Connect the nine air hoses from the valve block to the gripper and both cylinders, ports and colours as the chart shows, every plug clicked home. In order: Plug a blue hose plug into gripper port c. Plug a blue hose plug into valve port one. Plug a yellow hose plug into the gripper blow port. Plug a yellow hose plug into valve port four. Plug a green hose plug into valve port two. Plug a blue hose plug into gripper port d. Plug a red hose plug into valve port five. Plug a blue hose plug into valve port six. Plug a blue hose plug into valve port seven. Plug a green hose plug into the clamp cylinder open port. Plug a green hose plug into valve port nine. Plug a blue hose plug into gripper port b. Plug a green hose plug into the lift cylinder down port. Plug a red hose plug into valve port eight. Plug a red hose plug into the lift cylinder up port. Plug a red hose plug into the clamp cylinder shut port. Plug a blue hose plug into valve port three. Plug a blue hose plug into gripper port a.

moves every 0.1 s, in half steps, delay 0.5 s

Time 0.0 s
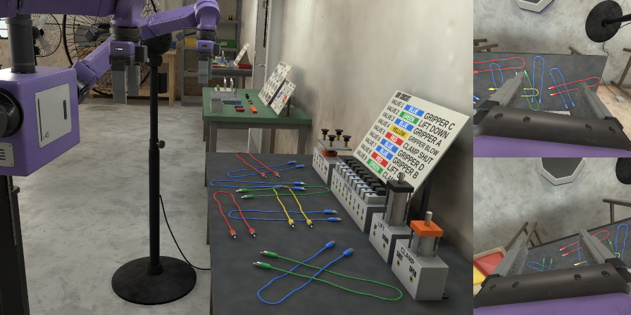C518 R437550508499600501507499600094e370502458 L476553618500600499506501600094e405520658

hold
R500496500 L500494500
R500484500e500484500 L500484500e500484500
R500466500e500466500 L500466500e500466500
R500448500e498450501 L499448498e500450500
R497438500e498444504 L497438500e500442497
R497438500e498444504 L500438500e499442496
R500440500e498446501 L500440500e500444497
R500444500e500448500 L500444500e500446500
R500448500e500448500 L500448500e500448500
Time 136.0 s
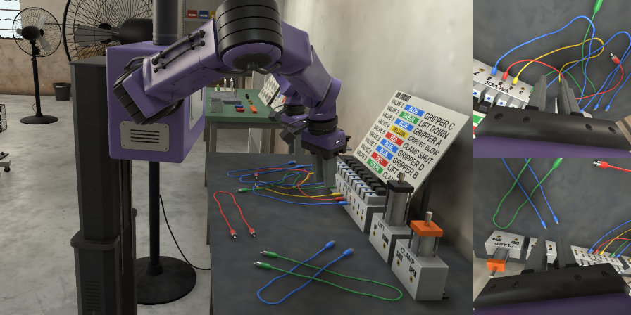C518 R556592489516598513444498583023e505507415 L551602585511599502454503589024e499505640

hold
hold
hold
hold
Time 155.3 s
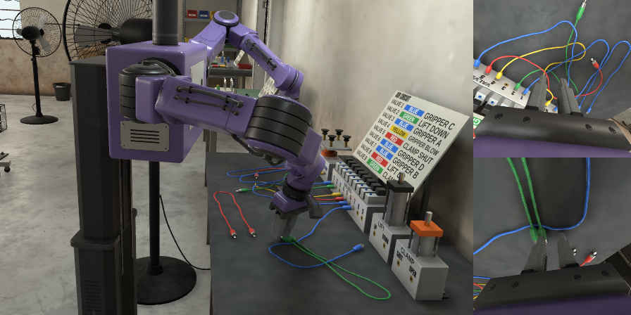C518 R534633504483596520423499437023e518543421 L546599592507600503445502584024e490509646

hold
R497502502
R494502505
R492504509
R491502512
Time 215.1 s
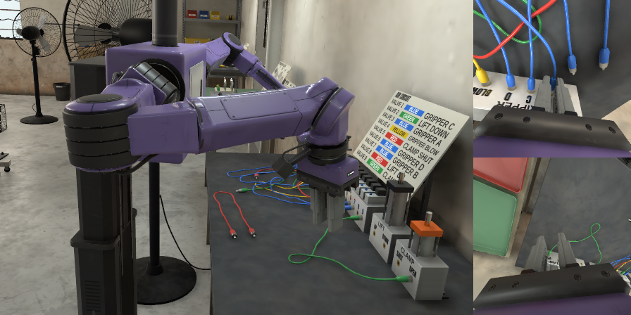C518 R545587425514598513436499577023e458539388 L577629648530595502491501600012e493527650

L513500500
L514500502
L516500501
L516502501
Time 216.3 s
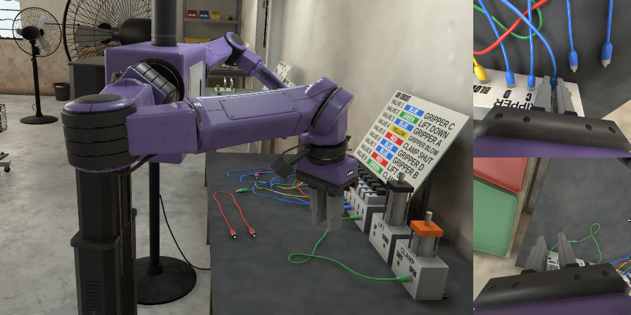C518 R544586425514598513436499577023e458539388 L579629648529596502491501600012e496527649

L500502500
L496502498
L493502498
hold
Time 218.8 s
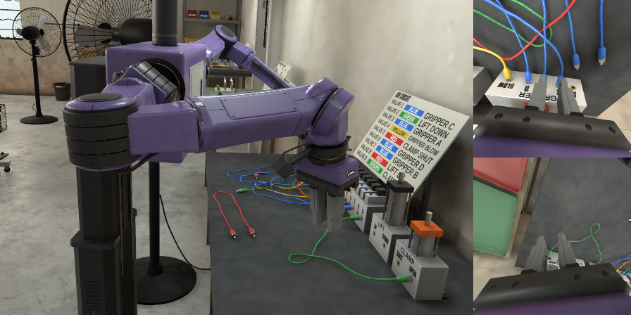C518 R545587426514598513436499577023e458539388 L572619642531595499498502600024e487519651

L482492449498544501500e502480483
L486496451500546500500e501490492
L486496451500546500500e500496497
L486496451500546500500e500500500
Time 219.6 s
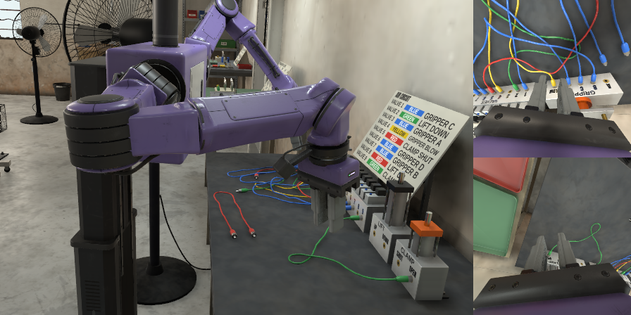C518 R545587425514598513436499577023e459539388 L560608621528595488535501594024e487496638

L485496454499546498500e500514510
L485496454500546500500
L485496454500546500500e510504500
L484498455500546500500
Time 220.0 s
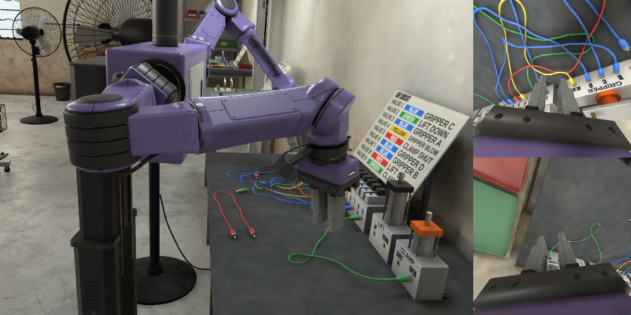C518 R545587425514598513436499577023e458539388 L557608614524595482556501583024e487496638

L481500462500546500500
L477502470498546501500e503514508
L475504476498546501500
L473506480500546500500e505512506
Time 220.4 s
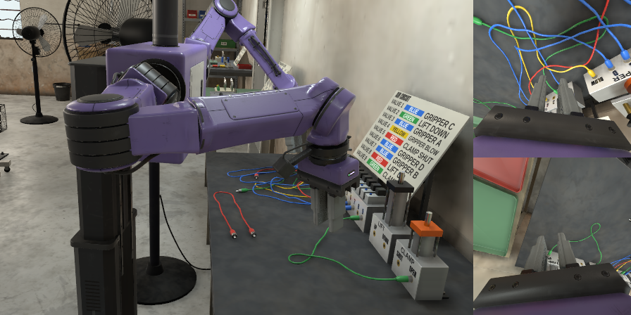C518 R545587425514598513436499577023e458539388 L554607605518595475579501561024e487498640

L474506482500546500500
L472508483500546500500
L472506483500546500500
L472506483500546500500
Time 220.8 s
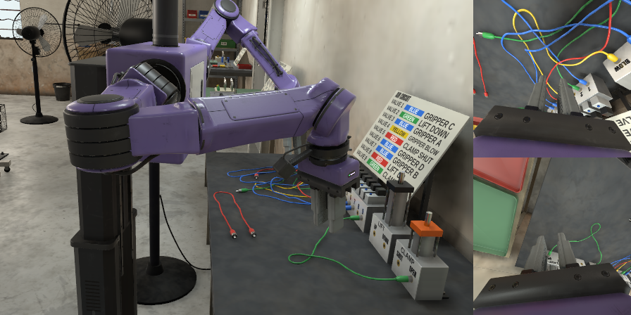C518 R545587425514598513436499577023e458539388 L551607598510595471593502537024e488499641

L474506485500546500500
L474508485498546501500
L474508485500548500500
L474508485500548500500
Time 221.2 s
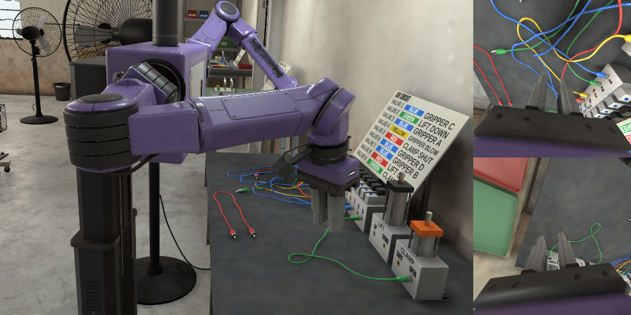C518 R545587425514598513436499577023e458539388 L546608595501595470599502510024e489502642

L471506484500546500500
L471506484500546500500
L472506486500544500500e509518506
L478506487500540500500
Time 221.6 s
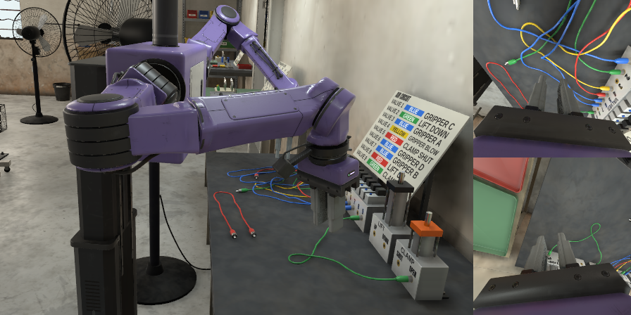C518 R545587425514598513436499577023e458539388 L542609592493595470598502482024e489505644

L480506490500532500500
L485504494500524500500
L492502496500514500500
L496500498
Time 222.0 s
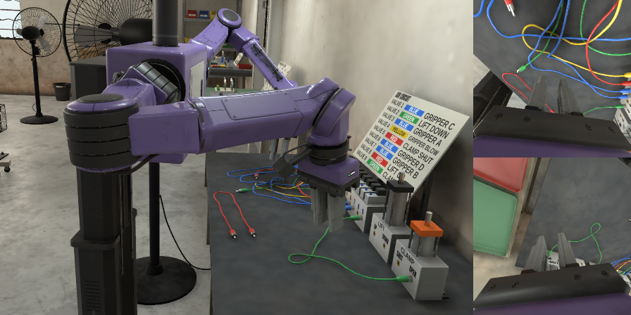C518 R545587425514598513436499577023e458539388 L537611590485595473590502456024e491508645

hold
hold
L492506499500506500500
L483512498500512500500
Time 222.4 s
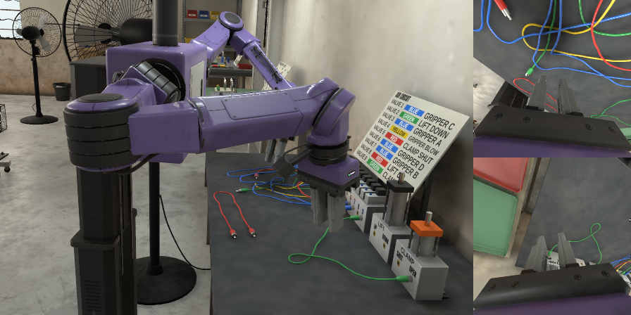C518 R545587425514598513436499577023e458539388 L533612588480595477578502438024e493510645

L468522497500520500500
L456528495500526500500
L445536493500530500500
L441540494500534500500e506520505
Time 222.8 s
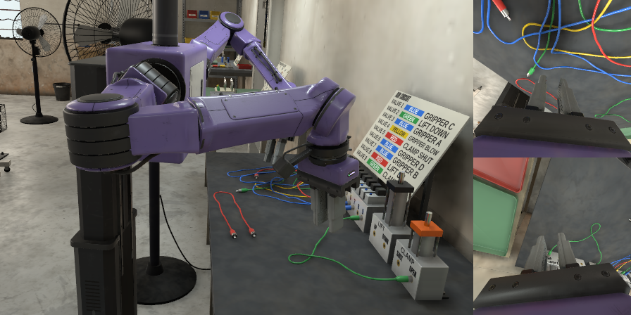C518 R545587425514598513436499577023e458539388 L533612588479595478576502436024e493510645

L440542493500534500500
L440542493500534500500
L445542493500532500500
L452540493500528500500
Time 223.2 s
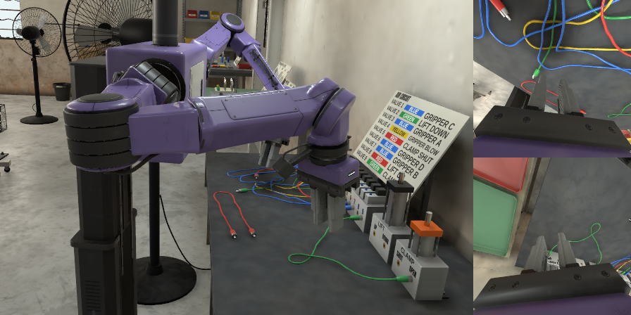C518 R545587425514598513436499577023e458539388 L527615588477595481568502427024e493511645

L468538497500520500500
L483532498e517522500
L494522499
hold
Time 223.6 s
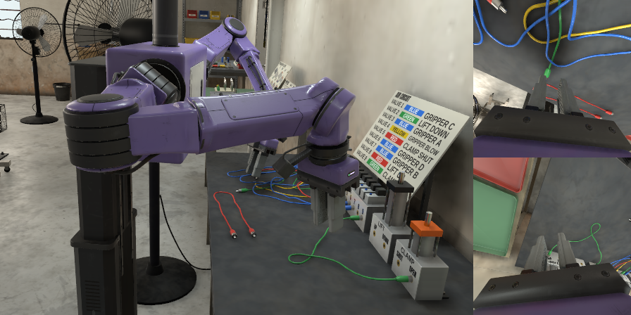C518 R545587425514598513436499577023e458539388 L517623587473595486552502415024e495514646

hold
hold
hold
L499504498502500499500
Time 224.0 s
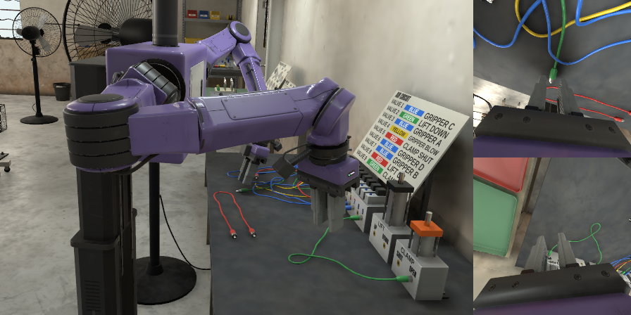C518 R545587425514598513436499577023e458539388 L512629586472595489542502409024e499518645

L500510500
L500514500
L502514499500500497500
L502514499
L500514500
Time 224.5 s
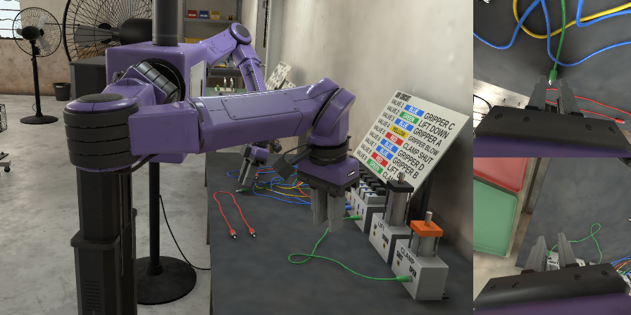C518 R545587425514598513436499577023e458539388 L512630586472595489542502409024e500519645

L501514502
L500514500
L500512500
L500508500
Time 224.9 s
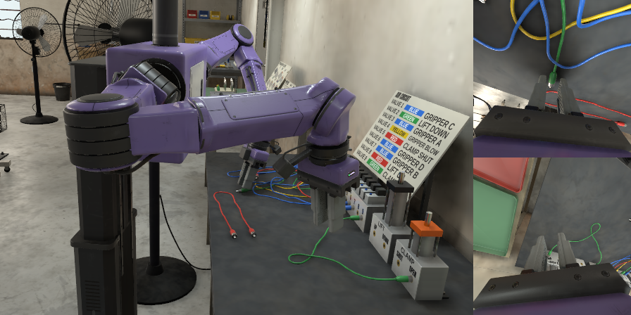C518 R545587425514598513436499577023e458539388 L512632586473596490542502409024e501520645

L500506500
L500504500
L500504500
hold
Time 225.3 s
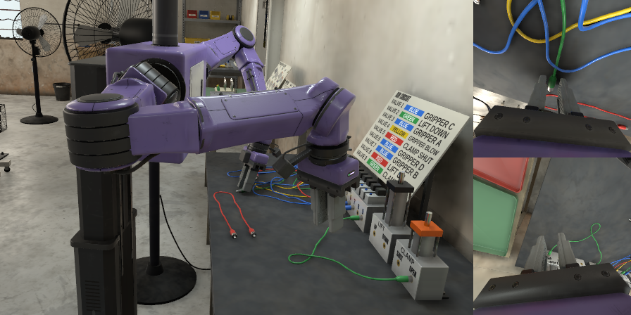C518 R545587425514598513436499577023e458539388 L512635586473596490542502409024e503521644

hold
hold
L500500500500500500477
hold
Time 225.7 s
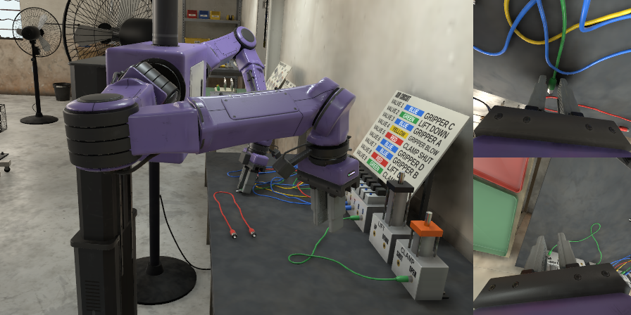C518 R545587425514598513436499577023e458539388 L512636586473596490542502409024e504522644

hold
hold
hold
hold
hold
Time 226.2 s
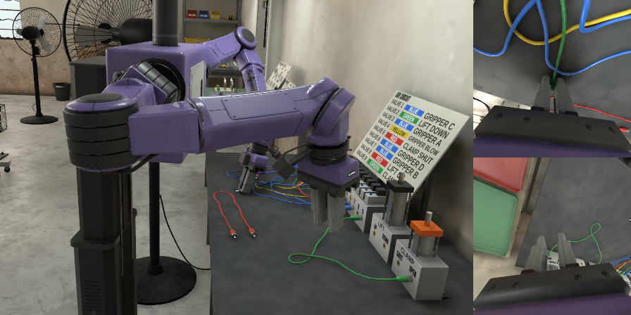C518 R545587425514598513436499577023e458539388 L512636586473596490542502409012e504522644

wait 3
L498492497e491500504
L495484494
L495478486500494500500
L496478481500488500500
L500482473500480500500
L502484466498476501500
L505488464498472501500
L504492462498468501500
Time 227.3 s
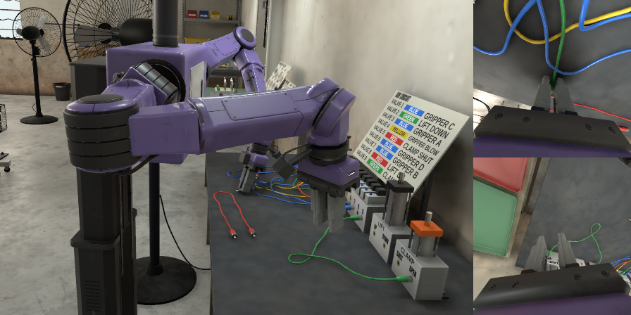C518 R545587425514598513436499577023e458540388 L512635586473596490542502409012e503522644

L506494461500466500500e517498490
L506496461500466500500
L507496460500466500500
L506496461500466500500
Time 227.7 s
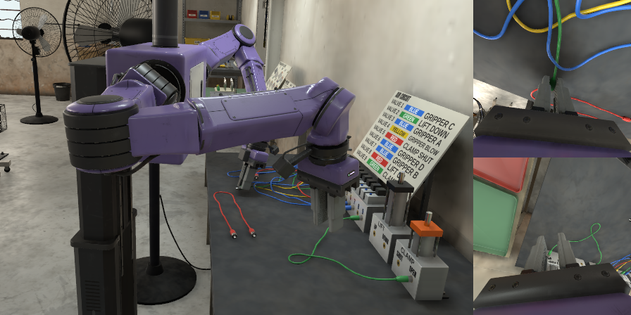C518 R545587425514598513436499577023e459540388 L511632581474596487551502414012e503519643

L506494461499466498500
L507494460499466498500
L512494459497466500500
L515494456498466501500e528500477
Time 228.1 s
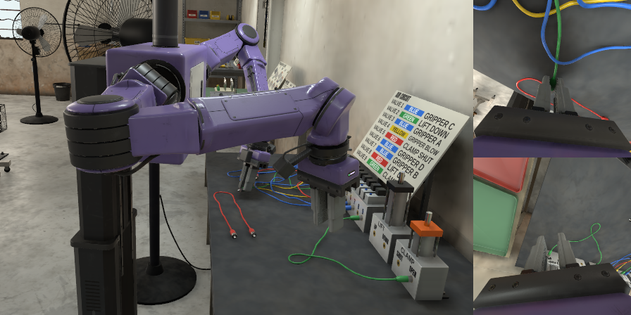C518 R545587425514598513436499577023e459540388 L512630574477596482566502425012e506519641

L518496454500466500500
L521496452500466500500
L523496448500466500500
L524496445500466500500
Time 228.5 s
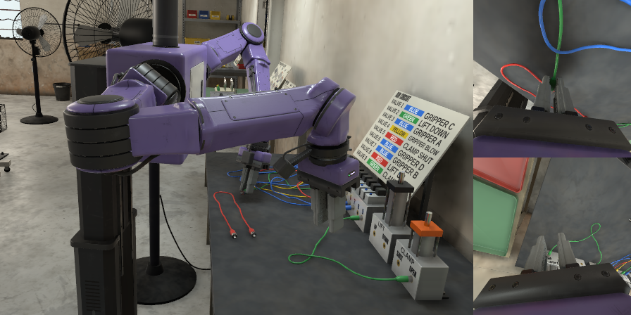C518 R545587425514598513436499577023e459540388 L513630568482596478580502440012e511517638

L525494444500466500500e536504461
L525494444499466498500
L527494442499466498500
L527494442499466498500
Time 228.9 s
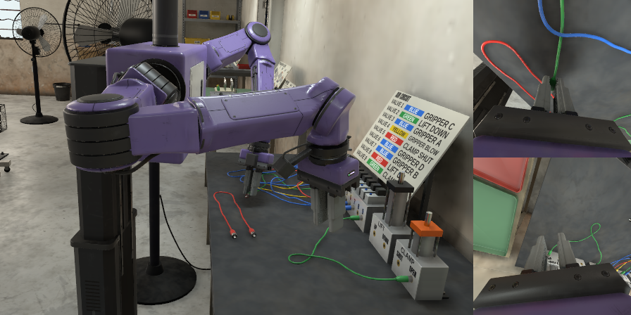C518 R545587425514598513436499577023e458539388 L516629560486596475591502458012e516517632

L524492442497466500500
L525492444498466501500
L525492444498466501500
L525494444500466500500
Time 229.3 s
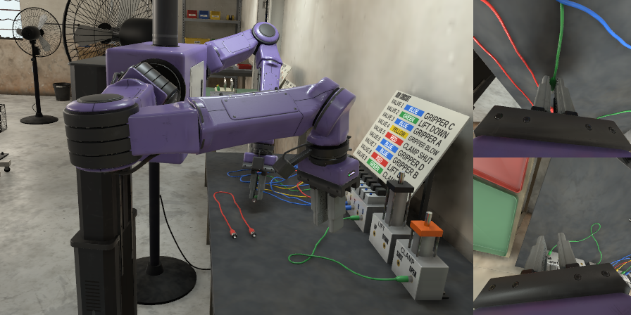C518 R545587425514598513436499577023e458539388 L520628550491596473597502477012e523517625

L525494444499466498500
L525496444499466498500e522512456
L525496446499468498500
L521496452500470500500
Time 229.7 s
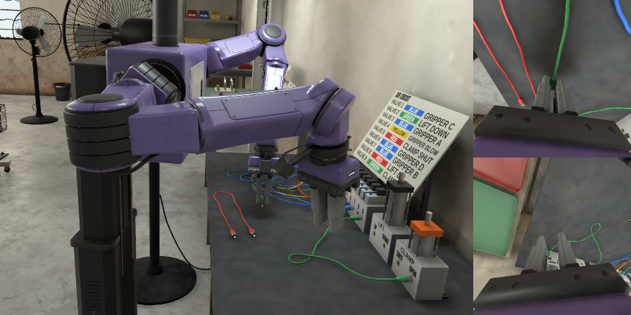C518 R545587425514598513436499577023e458539388 L525627540497596471600502497012e528518618

L518496461500476500500
L514496472500482500500
L508498484
hold
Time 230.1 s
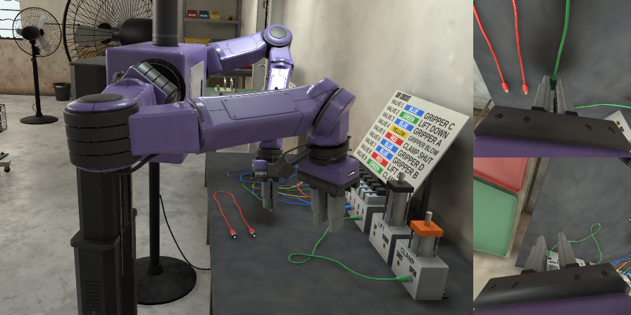C518 R545587425514598513436499577023e458539388 L528626531503596471599502515012e532519609

hold
hold
L500498500500498500500
L502498496500496500500
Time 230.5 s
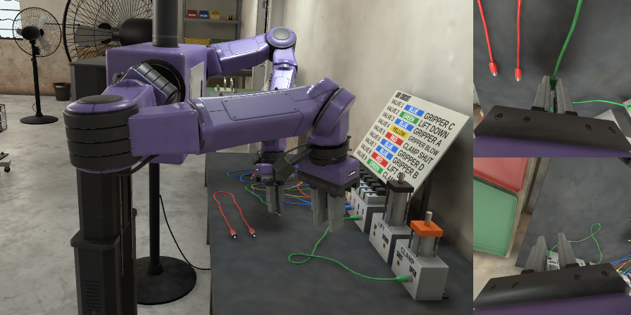C518 R545587425514598513436499577023e458539388 L532626522508596472595502532012e535520602

L507496492500494500500
L510498490500494500500
L510498490500492500500
L509498488500492500500
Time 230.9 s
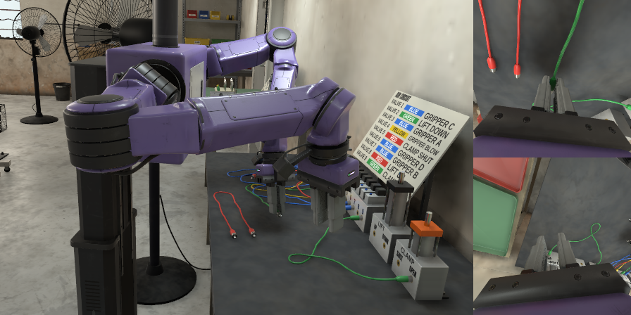C518 R545587425514598513436499577023e458539388 L533625522508596472594502534012e535520601

L509496488500492500500
L509496488500492500500
L510496490500492500500
L510496490499492498500
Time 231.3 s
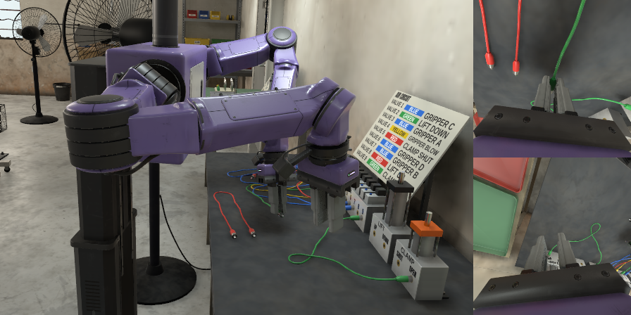C518 R545587425514598513436499577023e458539388 L534625520509596473593502537012e535519600

L510498490499492498500
L509498488500494500500
L509498488500492500500e502506493
L509496488500492500500
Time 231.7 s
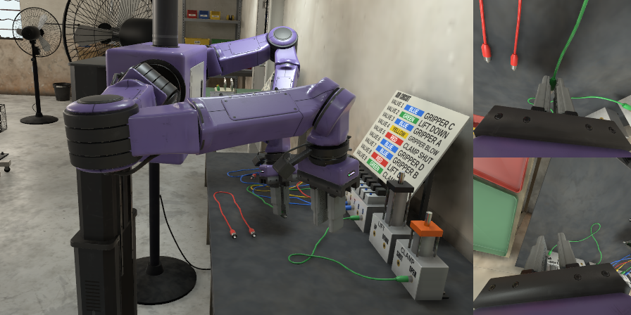C518 R545587425514598513436499577023e458539388 L535625518510596473591502541012e536519598

L507496490500492500500
L510496490500492500500
L510498490500492500500
L510498490500492500500
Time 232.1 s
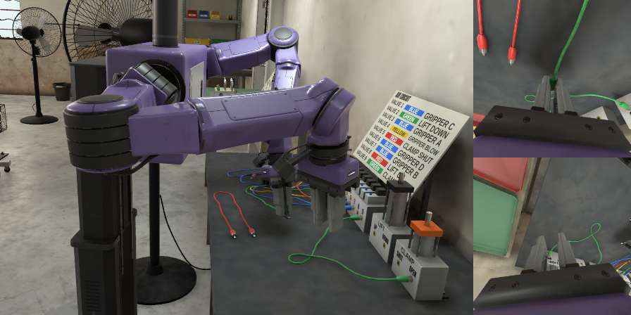C518 R545587425514598513436499577023e458539388 L537624516512596474589502545012e536519596

L507498490500492500500
L509498488500492500500
L510496490500492500500
L510496490500492500500
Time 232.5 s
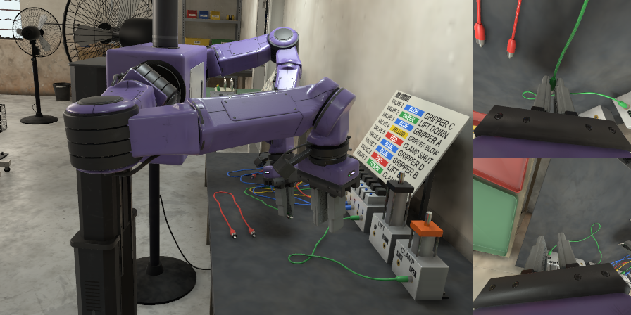C518 R545587425514598513436499577023e459540388 L539624515513596474587502549012e536519595

L508496491500494500500
L509498488500492500500
L509498488500492500500
L509498488500492500500
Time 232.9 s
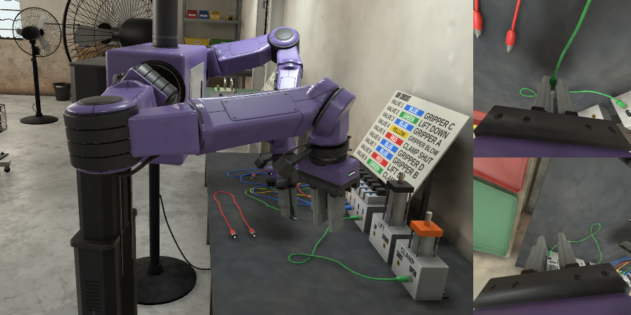C518 R545587425514598513436499577023e459540388 L540623513514596475584502554012e537519593

L510496490499492498500
L510496490499492498500
L510496490500492500500
L510498490500492500500
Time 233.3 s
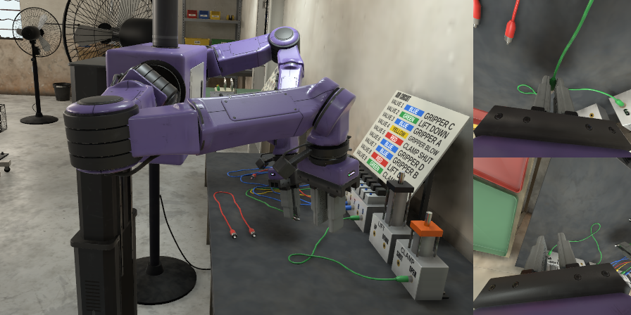C518 R545587425514598513436499577023e459540388 L542623511515596476582502558012e537519591

L510498490500492500500
L510498490500492500500
L510498490500492500500
L510498490500492500500
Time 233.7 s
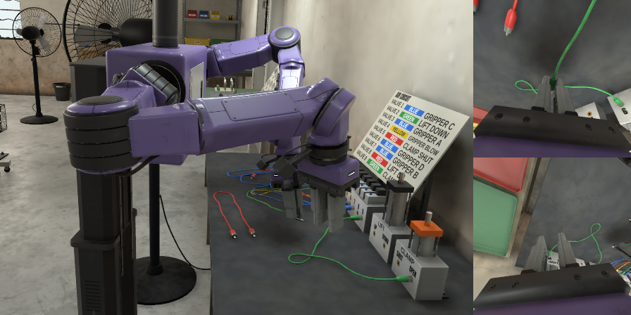C518 R545587425514598513436499577023e459540388 L544622509517596476579501562012e537519589

L510498490500492500500
L510498490500490500500e502506493
L511498492500490500500
L511498492500490500500
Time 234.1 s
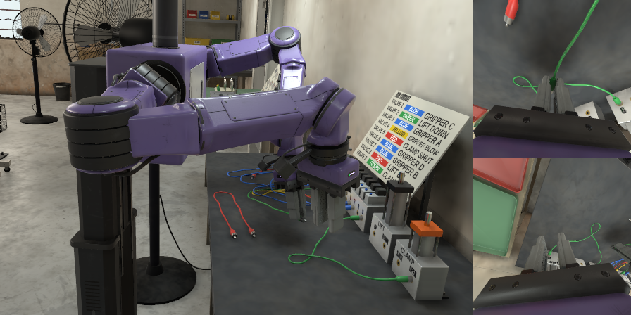C518 R545587425514598513436499577023e459540388 L546622507518596477576501565012e537519587

L511498492500492500500
L510498490500492500500
L510498490500492500500
L510498490499490498500
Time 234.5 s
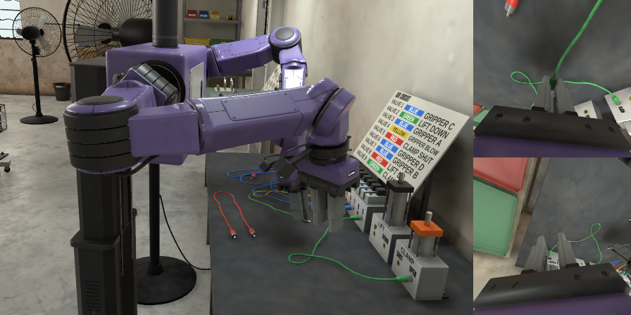C518 R545587425514598513436499577023e459540388 L547622505519596478572501569012e537519585

L511498492499490498500
L512500493500490500500
L512500493500490500500
L511500492500490500500
